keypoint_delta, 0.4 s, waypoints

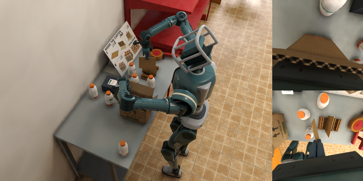R 69 1295 1363, 9 100 -1, 9 0 100, 2. L -91 1448 1075, 7 100 -2, 39 -1 92, 2. Base. Camera 2432, -1 78 63, 100 1 0

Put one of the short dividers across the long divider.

R501446400506500517488500505 L500500500498500496502500504 B500500500
